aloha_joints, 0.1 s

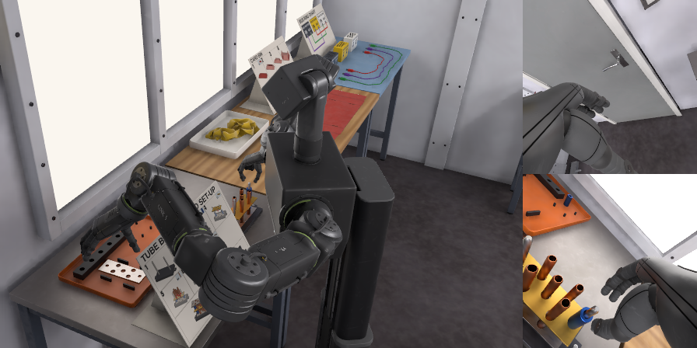R joints 52 130 -125 115 83 18 7, 115 -558 997, 7 0 -100, 92 -38 6, 30, tips 12 18 105, 20 60 106, 5 61 105, -9 34 56, -18 33 50. L joints 118 52 -96 119 79 -81 68, 493 165 1297, 0 0 -100, -100 0 0, 81, tips 13 10 103, 18 -89 104, 3 -90 105, -11 -90 102, -24 -88 86. Torso joints 878. Base. Camera 322 1103 2071, -13 -84 -53, -99 12 4
[2.058, 0.908, -1.679, 2.077, 1.372, -1.417, 1.189, 1.00, 0.013, 0.010, 0.103, 0.018, -0.089, 0.104, 0.003, -0.090, 0.105, -0.011, -0.090, 0.102, -0.024, -0.088, 0.086, 0.906, 2.273, -2.173, 2.010, 1.442, 0.323, 0.124, 0.37, 0.012, 0.018, 0.105, 0.020, 0.060, 0.106, 0.005, 0.061, 0.105, -0.009, 0.034, 0.056, -0.018, 0.033, 0.050, 0.878, 0.000, 0.000, 0.000]

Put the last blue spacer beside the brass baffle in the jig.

[2.062, 0.906, -1.677, 2.073, 1.376, -1.420, 1.188, 1.00, 0.013, 0.010, 0.103, 0.018, -0.089, 0.104, 0.003, -0.090, 0.105, -0.011, -0.090, 0.102, -0.024, -0.088, 0.086, 1.037, 2.283, -2.173, 2.001, 1.555, 0.320, -0.036, 0.43, 0.012, 0.015, 0.105, 0.020, 0.063, 0.106, 0.005, 0.064, 0.105, -0.009, 0.034, 0.056, -0.018, 0.032, 0.050, 0.876, 0.000, 0.000, 0.000]
